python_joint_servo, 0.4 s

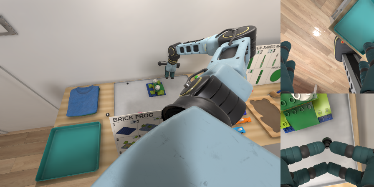R joints 19 94 -54 79 101 -56 38, 325 -613 90, 0 -1 -100, 58 -81 0, 5, tips 19 -11 108, 19 11 108, -19 6 108, -19 -6 108. L joints 78 64 -54 100 -91 115 -56, 456 340 370, 0 0 -100, 0 -100 0, 112, tips 19 66 131, 19 -66 131, -19 -66 131, -19 66 131. Torso joints 727. Base. Head -48 55. Camera 101 -54 676, 38 -43 -82, -74 -67 0
right.servo_j([0.324, 1.639, -0.946, 1.384, 1.768, -0.976, 0.659])
right.gripper.move(0.005)
right.move_thumb(0.019, -0.011, 0.108)
right.move_index(0.019, 0.011, 0.108)
right.move_middle(-0.019, 0.006, 0.108)
right.move_ring(-0.019, -0.006, 0.108)
left.servo_j([1.360, 1.121, -0.949, 1.751, -1.587, 2.011, -0.973])
left.gripper.move(0.112)
left.move_thumb(0.019, 0.066, 0.131)
left.move_index(0.019, -0.066, 0.131)
left.move_middle(-0.019, -0.066, 0.131)
left.move_ring(-0.019, 0.066, 0.131)
torso.move(0.727)
base.move(0.000, 0.000, 0.000)
head.move(-0.837, 0.959)

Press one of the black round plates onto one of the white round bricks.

right.servo_j([0.363, 1.591, -0.873, 1.569, 1.592, -1.058, 0.668])
right.gripper.move(0.000)
right.move_thumb(0.019, -0.008, 0.106)
right.move_index(0.019, 0.004, 0.103)
right.move_middle(-0.019, 0.000, 0.104)
right.move_ring(-0.019, 0.001, 0.103)
